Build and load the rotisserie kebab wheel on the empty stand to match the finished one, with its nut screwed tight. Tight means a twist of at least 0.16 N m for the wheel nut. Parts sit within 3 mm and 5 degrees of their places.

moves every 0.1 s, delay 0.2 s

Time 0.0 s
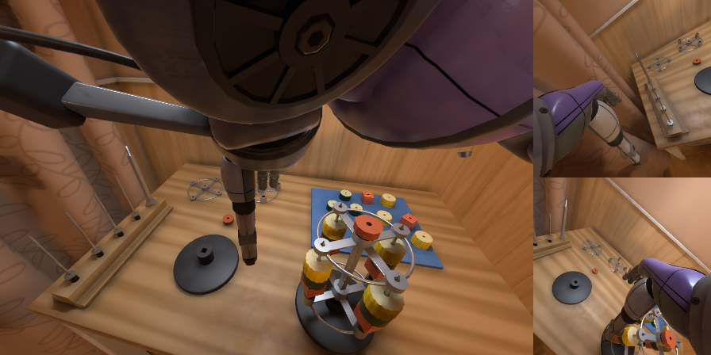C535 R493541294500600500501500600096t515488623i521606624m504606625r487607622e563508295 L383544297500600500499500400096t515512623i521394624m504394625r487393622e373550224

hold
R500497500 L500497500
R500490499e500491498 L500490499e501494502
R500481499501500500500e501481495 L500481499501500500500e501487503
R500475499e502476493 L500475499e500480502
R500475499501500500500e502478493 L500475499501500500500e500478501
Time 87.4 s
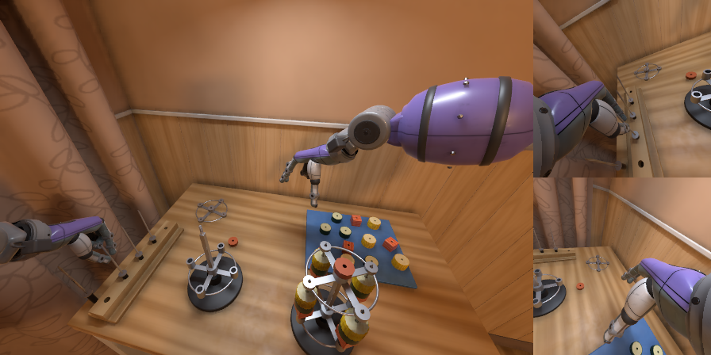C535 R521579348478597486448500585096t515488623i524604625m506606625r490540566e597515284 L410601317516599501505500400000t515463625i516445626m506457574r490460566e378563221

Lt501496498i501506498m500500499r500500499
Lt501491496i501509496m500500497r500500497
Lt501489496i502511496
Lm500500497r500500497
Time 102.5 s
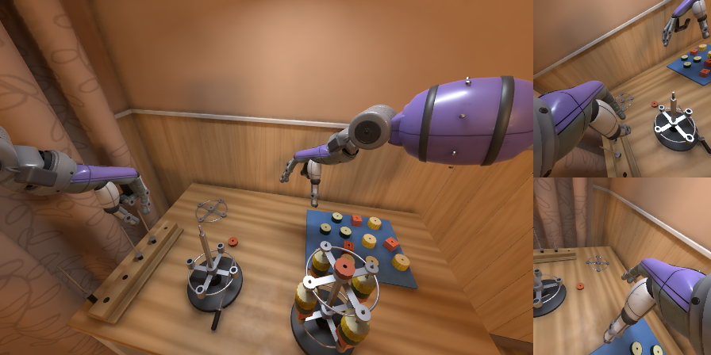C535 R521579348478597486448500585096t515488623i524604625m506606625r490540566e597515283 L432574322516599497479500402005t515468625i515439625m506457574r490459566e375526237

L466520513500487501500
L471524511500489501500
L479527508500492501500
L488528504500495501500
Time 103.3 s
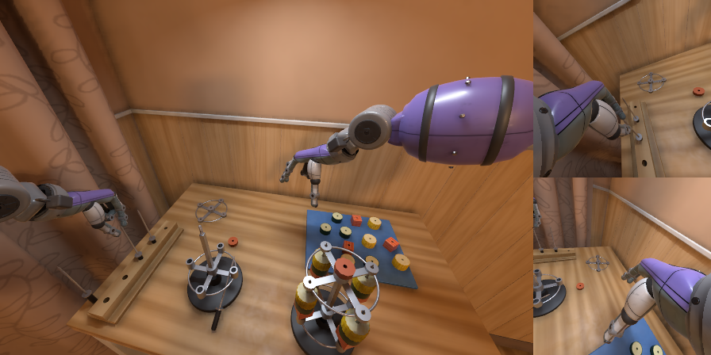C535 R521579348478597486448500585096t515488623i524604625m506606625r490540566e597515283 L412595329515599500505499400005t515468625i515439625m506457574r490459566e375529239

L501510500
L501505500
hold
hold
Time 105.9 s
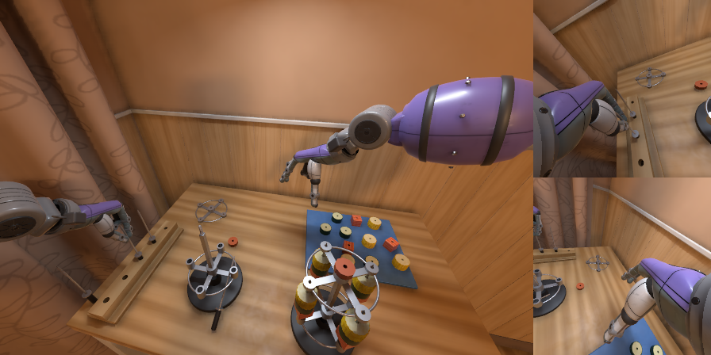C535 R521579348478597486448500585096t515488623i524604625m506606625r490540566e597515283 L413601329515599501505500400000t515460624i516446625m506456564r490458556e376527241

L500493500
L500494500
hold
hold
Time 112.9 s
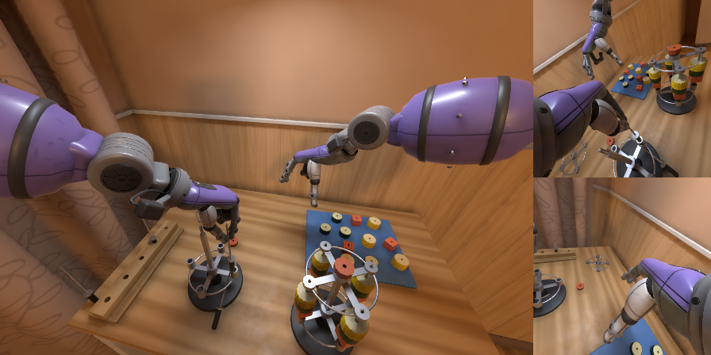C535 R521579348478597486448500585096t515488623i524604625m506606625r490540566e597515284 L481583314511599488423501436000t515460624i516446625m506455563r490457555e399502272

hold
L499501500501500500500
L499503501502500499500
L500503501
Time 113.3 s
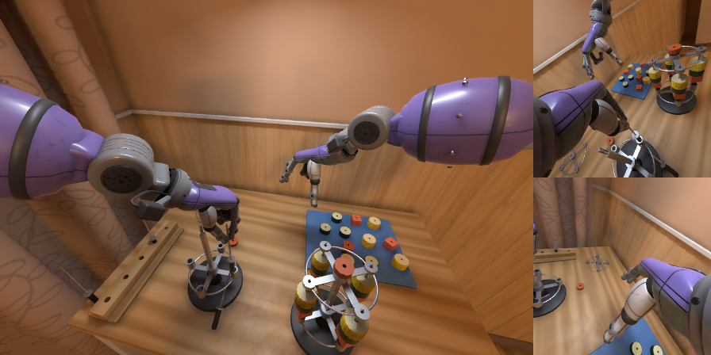C535 R521579348478597486448500585096t515488623i524604625m506606625r490540566e597515284 L481583314511599489423501436000t515460624i516446625m506455563r490457555e399502272

L499503500501500499500
L499501500501500499500
L500500500
hold
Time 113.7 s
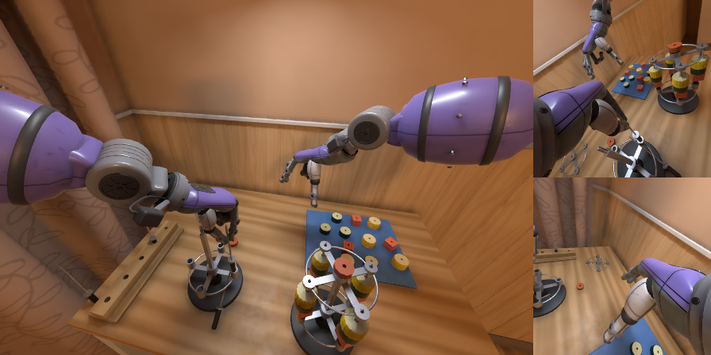C535 R521579348478597486448500585096t515488623i524604625m506606625r490540566e597515284 L480584315513599491423504436000t515460624i516446625m506455563r490457555e398502272

hold
hold
L501501500
L501502500
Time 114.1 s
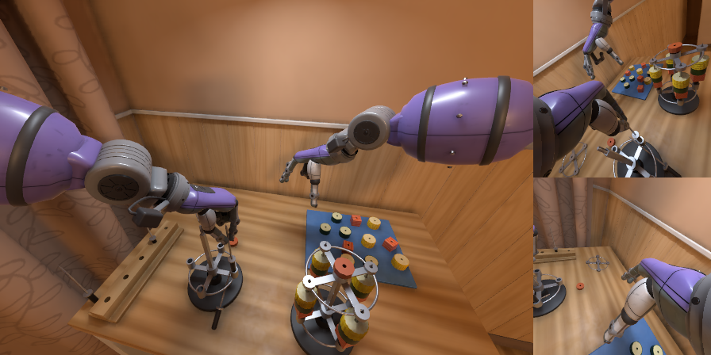C535 R521579348478597486448500585096t515488623i524604625m506606625r490540566e597515284 L480584315513599491423504436000t515460624i516446625m506455563r490457555e398502272

L501502500
hold
hold
L500501501
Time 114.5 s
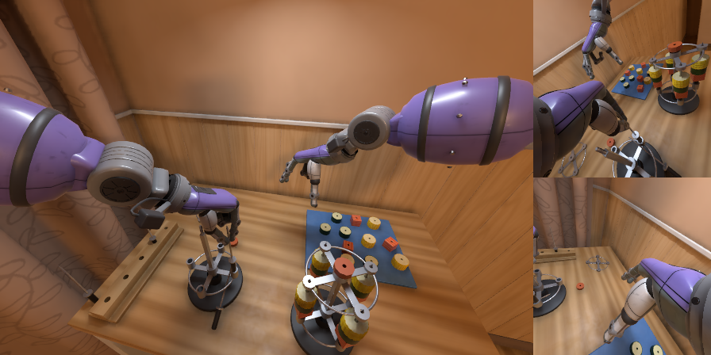C535 R521579348478597486448500585096t515488623i524604625m506606625r490540566e597515284 L481585315513599491423504436000t515460624i516446625m506455563r490457555e399502272

hold
L500501500
L500502500
L500503500
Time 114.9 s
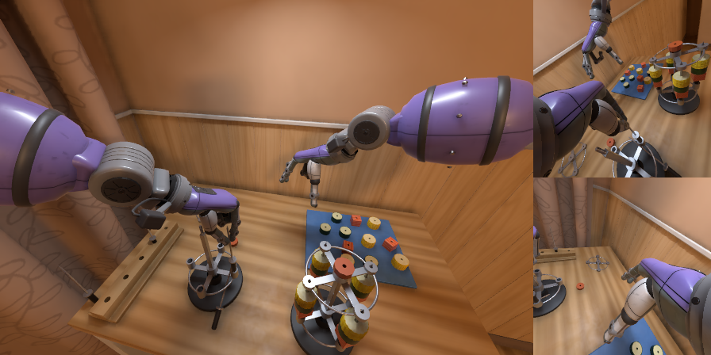C535 R521579348478597486448500585096t515488623i524604625m506606625r490540566e597515284 L481585315513599491423504436000t515460624i516446625m506455563r490457555e399502273

L500503500
L501503500
L500504500
L499504500
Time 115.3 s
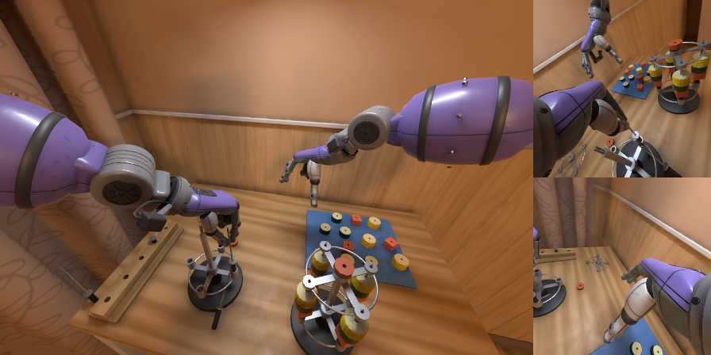C535 R521579348478597486448500585096t515488623i524604625m506606625r490540566e597515284 L481586315513599491423504436000t515460624i516446625m506455563r490457555e400502273

L499504500
L500504500
L500504500e498506502
L500504500e496509501
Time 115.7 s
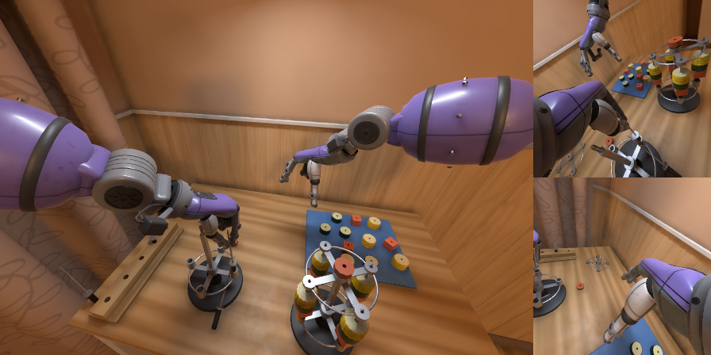C535 R521579348478597486448500585096t515488623i524604625m506606625r490540566e597515284 L481588315513599491423504436000t515460624i516446625m506455563r490457555e400503274

L500504500e495509501
L500502500e497506500
L499507499e497508502
L500501501
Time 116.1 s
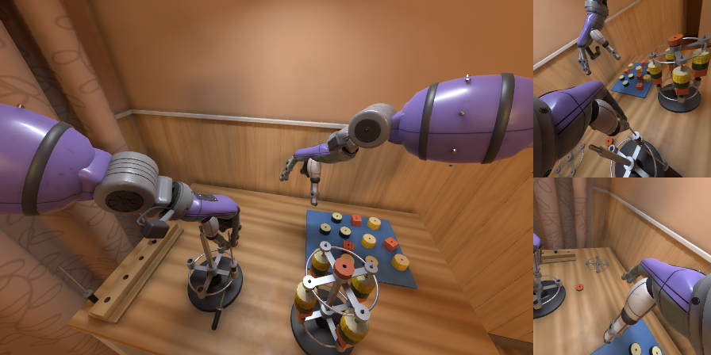C535 R521580348478596486448501585096t515488623i524604625m506606625r490540566e597515284 L481590315513599491423504436000t515460624i516446625m506455563r490457555e398507275

hold
hold
hold
hold
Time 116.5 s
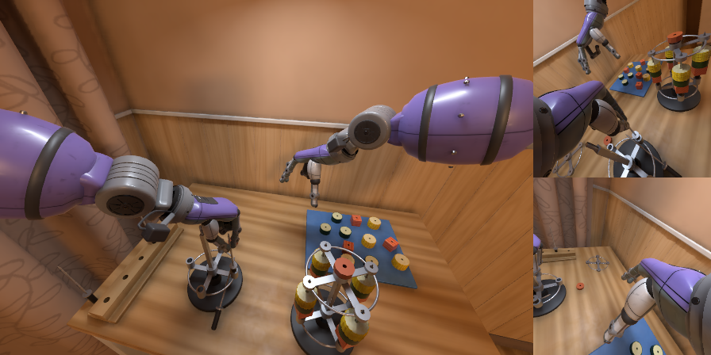C535 R521579348478597486448500585096t515488623i524604625m506606625r490540566e597515283 L481590315513599491423504436000t516460624i516446625m506455563r490457555e398507275

L500500500
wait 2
Lt501491497i502509497
Lt500497499i500503499
Lt500501500i500499500
hold
Lt500502500i500498500
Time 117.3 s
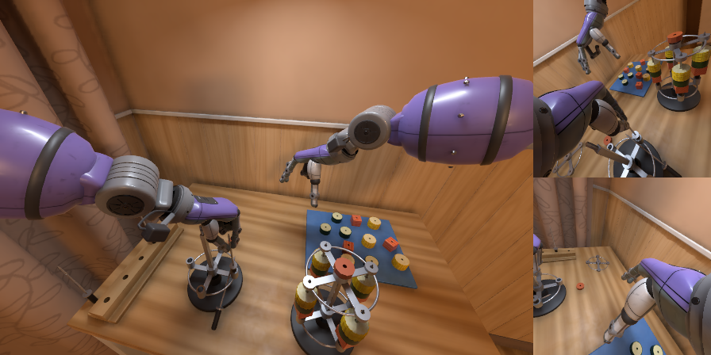C535 R521579348478597486448500585096t515488623i524604625m506606625r490540566e597515283 L481590315513599491423504436000t515460624i516445626m506455563r490457555e398507275

Lt500502500
Lt500506500i499495500m500500502r500501502
Lm500501505r500501505
Li499496500m500501503r500501506
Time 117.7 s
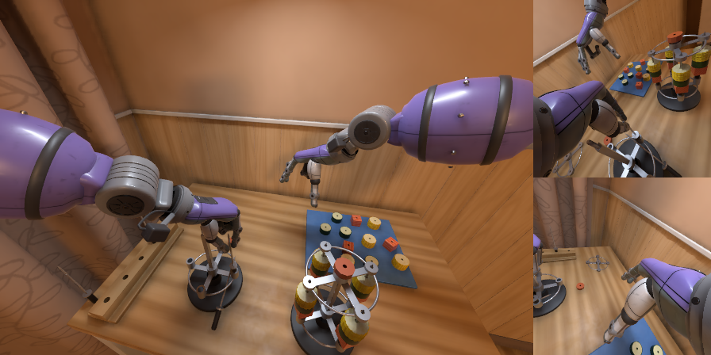C535 R521579348478597486448500585096t515488623i524604625m506606625r490540566e597515283 L481590315513599491423504436000t515463624i516443625m506455563r490457556e398507275

Lm500502505r500501506
Lm500502504r500501505
Lm500501504r500501504
L500499500
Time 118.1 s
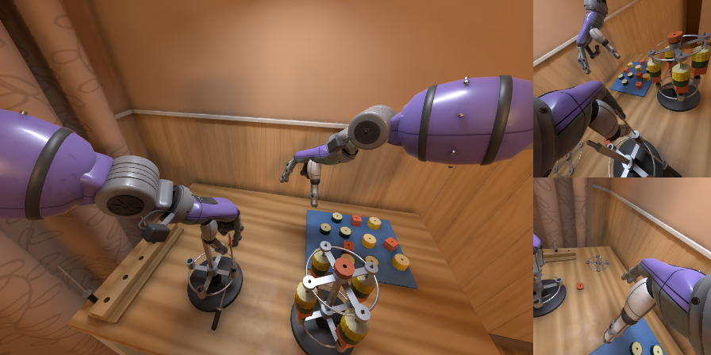C535 R521579348478597486448500585096t515488623i524604625m506606625r490540566e597515283 L481590315513599491423504436004t515467624i515439625m506457569r490459563e398507275

L500493500m500500502
L499486499m500499502
L500478499
L501472500m500499501
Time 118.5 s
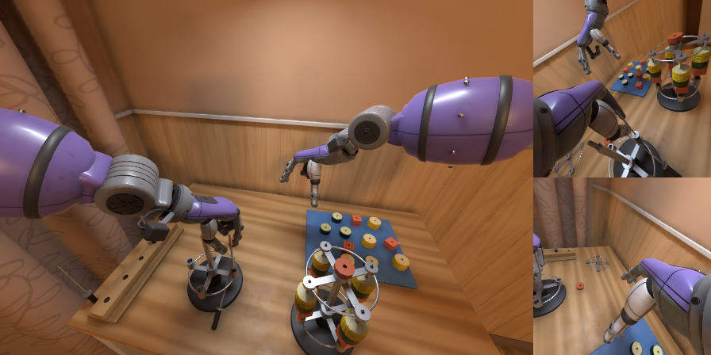C535 R521579348478597486448500585096t515488623i524604625m506606625r490540566e597515283 L481588315513599491423504436004t515467624i515438625m507458572r490460566e397506273

L501472500m500499501
L500475500
L500480500
L500486500
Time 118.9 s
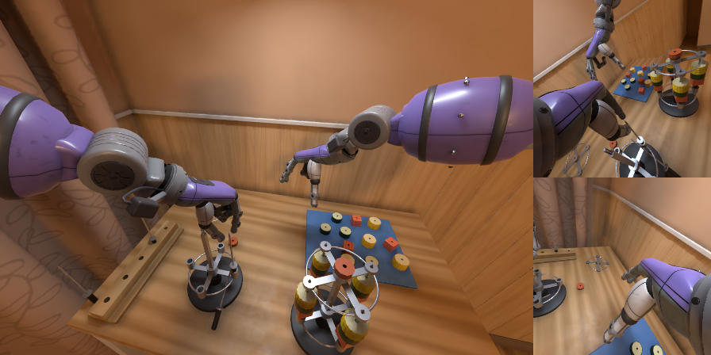C535 R521579348478597486448500585096t515488623i524604625m506606625r490540566e597515284 L481577314513599491423504436005t515467624i515438625m507457574r490460566e395503269

L500492500
hold
hold
hold
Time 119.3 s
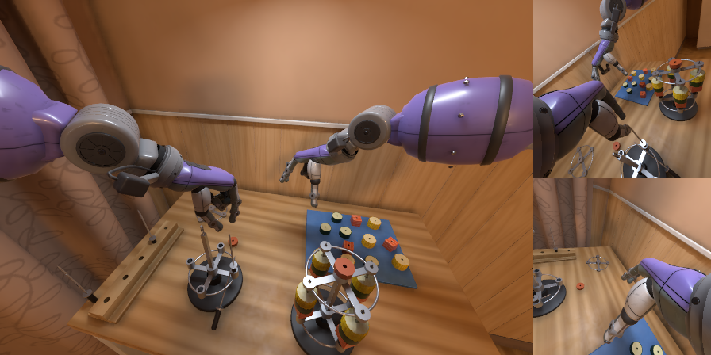C535 R521579348478597486448500585096t515488623i524604625m506606625r490540566e597515283 L481571314513599491423504436005t515467624i515438625m507456574r490460566e395502267

hold
L496500502500498500500
L491500504500496500500
L486499506500494500500
L482499507500492500500
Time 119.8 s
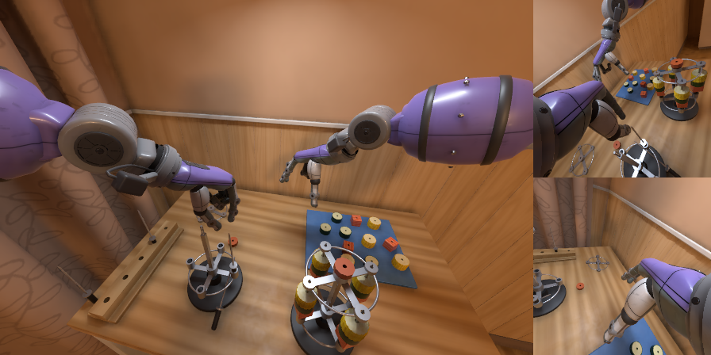C535 R521579348478597486448500585096t515488623i524604625m506606625r490540566e597515283 L479571315513599491425504434005t515467624i515438625m507456574r490460566e394502266

L478499508499490501500
L473499510499488501500
L467499513499486501500
L463498514499484501500
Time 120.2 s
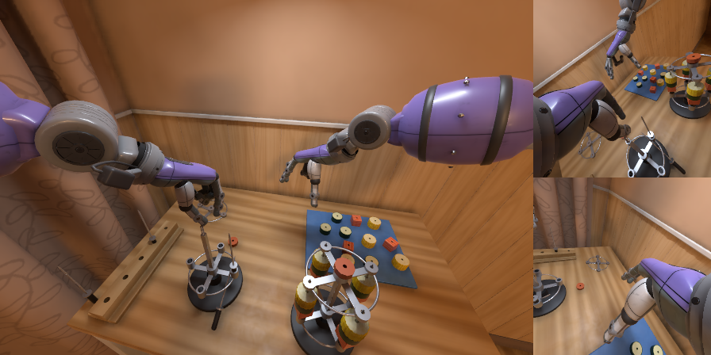C535 R521579348478597486448500585096t515488623i524604625m506606625r490540566e597515283 L471571318514599492434503425005t515467624i515438625m507456574r490460566e391503262

L463498515499484501500
L463499516499484501500
L463501516499484501500
L461502517499483501500
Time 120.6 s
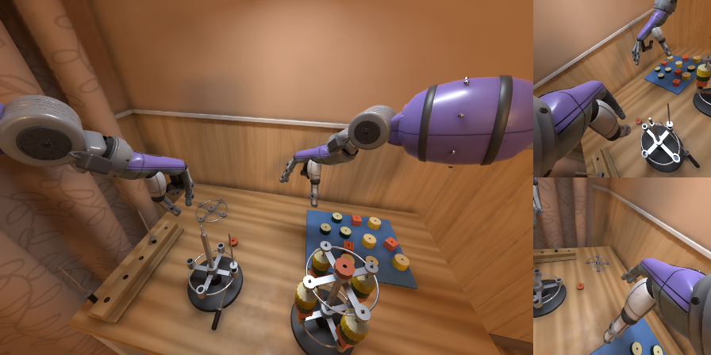C535 R521579348478597486448500585096t515488623i524604625m506606625r490540566e597515283 L455570325515599494453502412005t515467624i515438625m507456574r490460566e386506255

L460506517500484501500
L462510517500486501500
L465514517500486500500e496511499
L467518517500487500500
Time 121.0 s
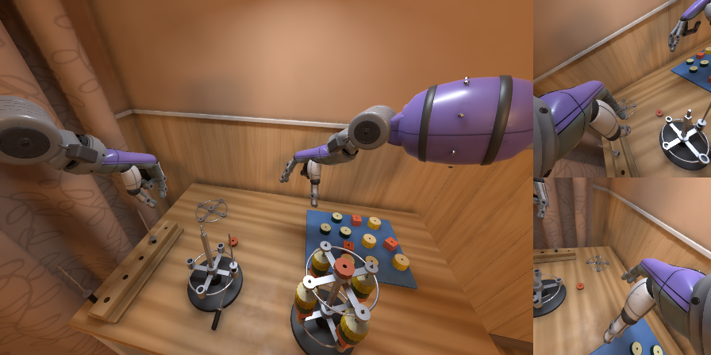C535 R521579348478597486448500585096t515488623i524604625m506606625r490540566e597515283 L436573333515599497478500402005t515467624i515438625m507456574r490460566e382510250

L467520517500488501500
L468519517500488501500
L472525514500490500500
L479527510501493500500
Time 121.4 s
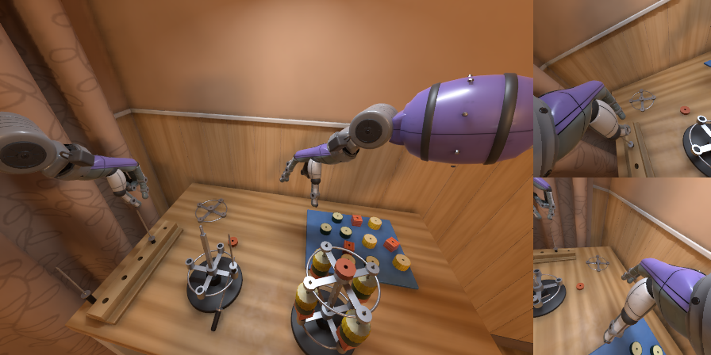C535 R521578347478597486448500585096t515488623i524604625m506606625r490540566e597514283 L421581340516599499498500400005t515467624i515438625m507456574r490460566e382513251

L488528505501496501500
L496527501
L499524500500499500500
L500520500
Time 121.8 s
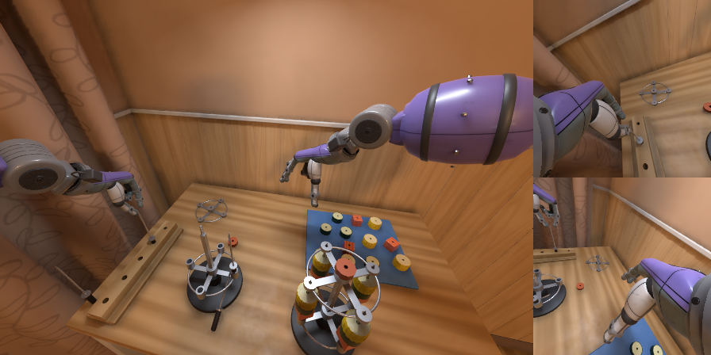C535 R521578347478597486448500585096t515488623i524604625m506606625r490540566e597515283 L416593343515599501504500400005t515467624i515438625m507456574r490460566e382515255

L500515500
L500511500
L500505500
hold
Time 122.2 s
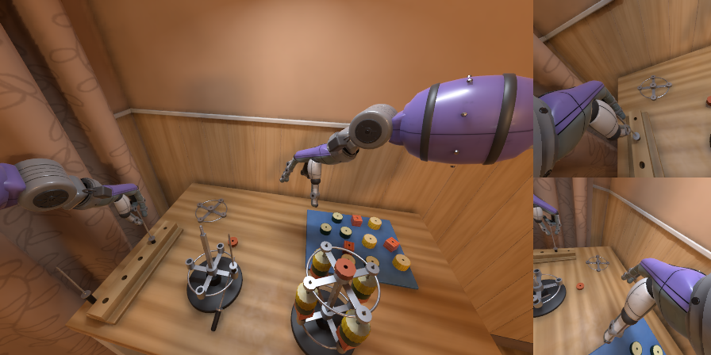C535 R521578347478597486448500585096t515488623i524604625m506606625r490540566e597515283 L416600343516599501505500400005t515467624i515438625m507456574r490460566e383517257

hold
L500500499t500498500i501503500
L500500498t500496500i501505500
L500500498t500496500i501505500
Lt499496500i500505500
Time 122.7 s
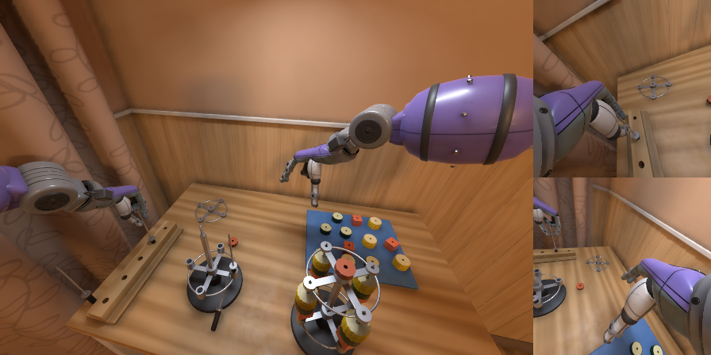C535 R521578347478597486448500585096t515488623i524604625m506606625r490540566e597515283 L416600343516599501505500400002t515466624i516441626m507456574r490460566e383518257

Lt499496500i500505500
Lt500496500i501505500
Lt500499500i500503500
Lt501496498i501506497m500500499
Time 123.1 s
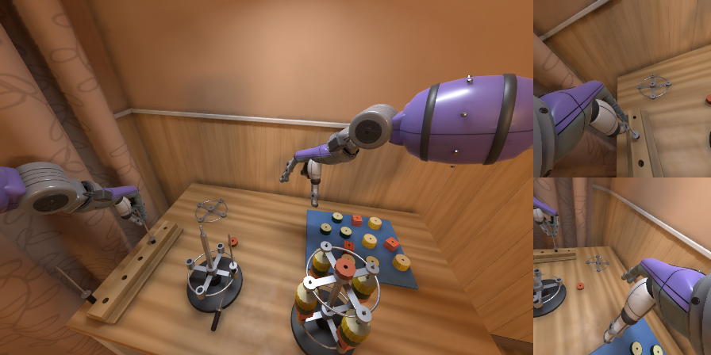C535 R521578347478597486448500585096t515488623i524604625m506606625r490540566e597515283 L416600343516599501505500400000t515462625i516446626m507456574r490460566e382518257

Lt501491496i501510495m500500497r500500497
Lt502486495i502512495
Lm500500497r500500497
Lt502488496m500500497r500500497
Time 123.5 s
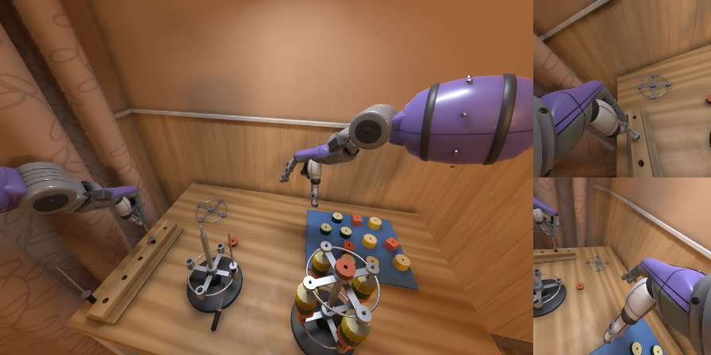C535 R521578347478597486448500585096t515488623i524604625m506606625r490540566e597515283 L416600343516599501505500400000t515461624i517448625m507456572r490460563e382518257

Lt502493498i502508497m500500497
L500497500t502496499i501505498m500500497r500500497
L500493500m500500497
L500489500i500504499r500499498
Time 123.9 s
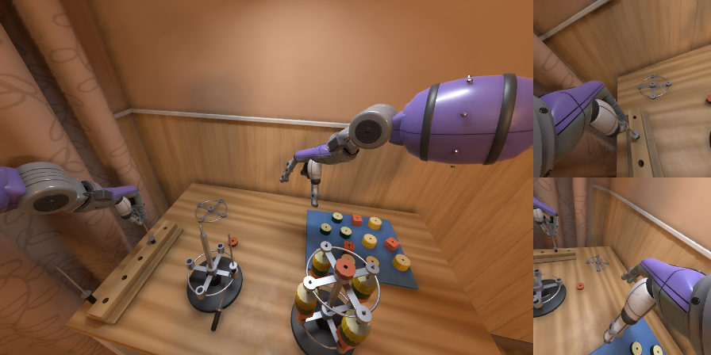C535 R521578347478597486448500585096t515488623i524604625m506606625r490540566e597515283 L416600343516599501505500400000t515461624i517447625m507456568r490460560e382518257

L501486500
L501481500500501500500
L502479499i501506498r500499500
L507476496500502500500
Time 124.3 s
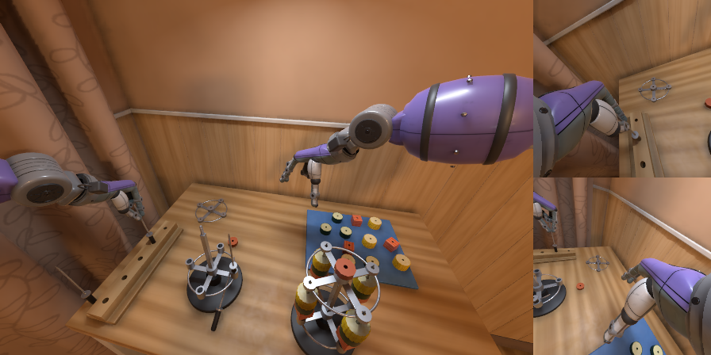C535 R521578347478597486448500585096t515488623i524604625m506606625r490540566e597515283 L416593343515599501504500400000t515461624i516447626m507456566r490459558e382516255

L513477492500505500500
L518481489499507500500
L521486487499508500500
L523489486500509500500
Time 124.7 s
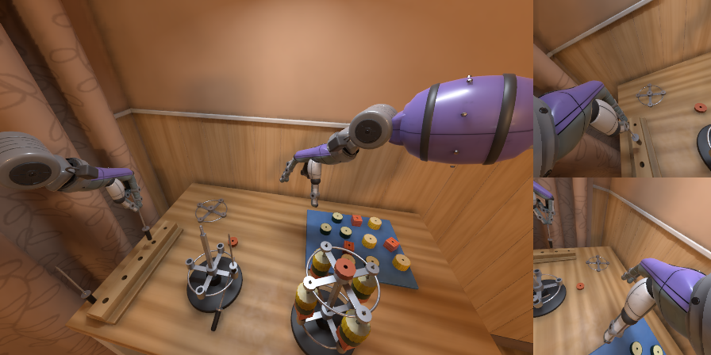C535 R521578347478597486448500585096t515488623i524604625m506606625r490540566e597515283 L421584339515599500498500400000t515461624i517447626m507456566r490458558e381513251

L524491486500509500500
L524491485500510500500
L524491485500510500500
L525491485499509499500
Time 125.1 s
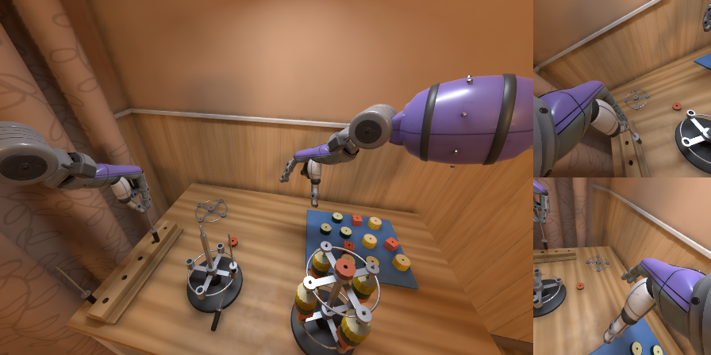C535 R521578347478597486448500585096t515488623i524604625m506606625r490540566e597515283 L431579333515599498484500401000t515461624i517447626m507456566r490458558e381512249

L525491485499509499500
L524495486500509500500
L523500487500508500500
L521505488500506500500
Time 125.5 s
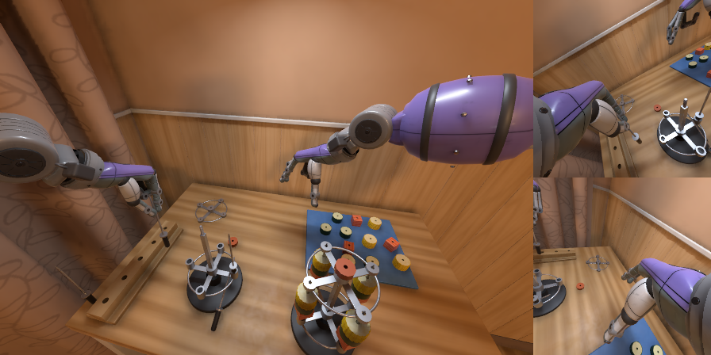C535 R521578347478597486448500585096t515488623i524604625m506606625r490540566e597515283 L442576326514599496471500404000t515461624i517447626m507456566r490458558e382510248

L516508490500504500500
L512508492500503499500e500503504
L510508493500502499500e500504504
L508506495500502500500
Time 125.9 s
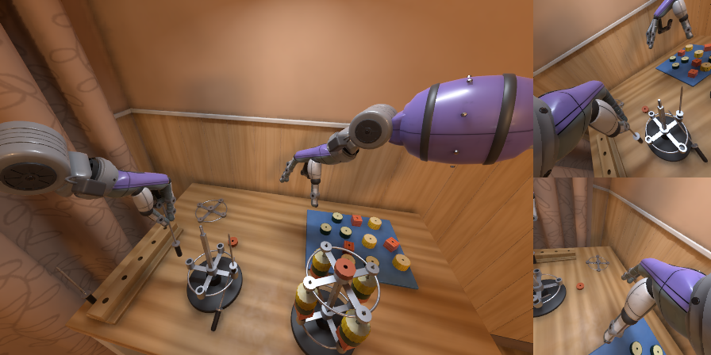C535 R521578347478597486448500585096t515488623i524604625m506606625r490540566e597514283 L449579322514599495464500407000t515461624i517447626m507456566r490458558e383510250

L505506496
L503501499
hold
hold
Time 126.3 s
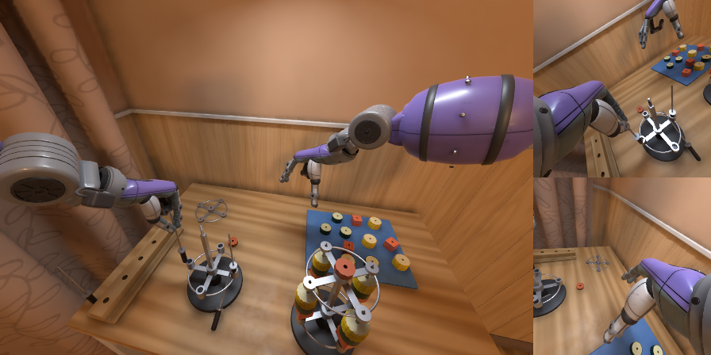C535 R521578347478597486448500585096t515488623i524604625m506606625r490540566e597515283 L452581320514599495462500407000t515461624i517447626m507456566r490458558e383510252

hold
L500501499500500499500
hold
L501501499501500499500
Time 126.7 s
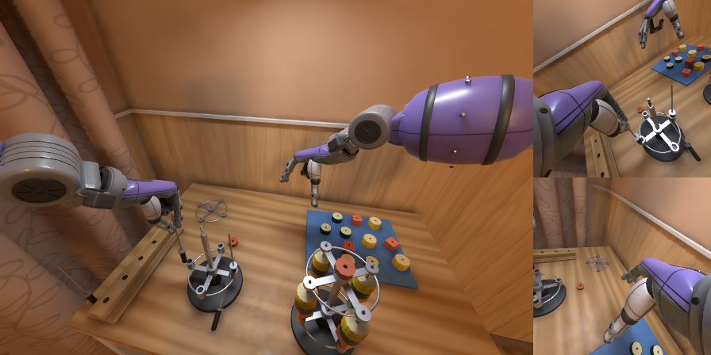C535 R521578348478597486448500585096t515488623i524604625m506606625r490540566e597515283 L452581320515599495462501407000t515461624i517447626m507456566r490458558e383510252

L501501500502500499500
L501501499502500499500
L501501499501500498500
L501501499501500498500
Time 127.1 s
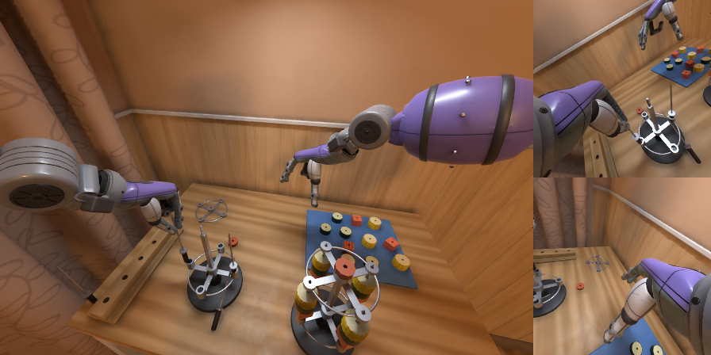C535 R521578347478597486448500585096t515488623i524604625m506606625r490540566e597515283 L452582320516599497462503407000t515461624i517447626m507456566r490458558e382512251

L500502499502500499500
L500502499502500499500
hold
L501501499501500499500
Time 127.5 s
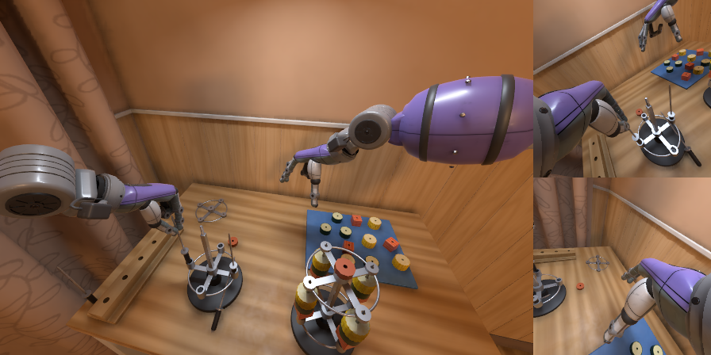C535 R521578347478597486448500585096t515488623i524604625m506606625r490540566e597515283 L452582320518598499462506408000t515461624i517447626m507456566r490458558e381514250

hold
hold
hold
L500500501
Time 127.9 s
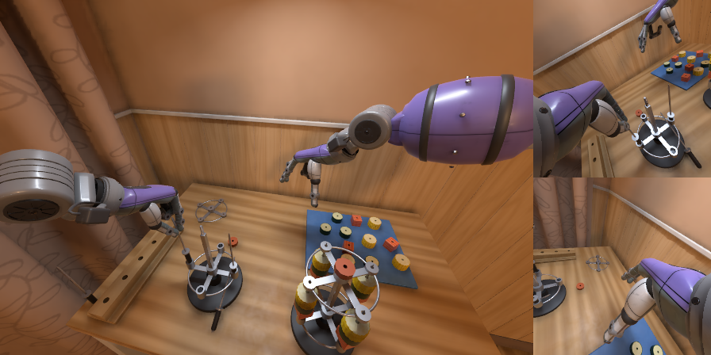C535 R521578347478597486448500585096t515488623i524604625m506606625r490540566e597515283 L453583319519598500462507408000t515461624i517447626m507456566r490458558e381515249

L499501502
hold
Lt500494498
hold
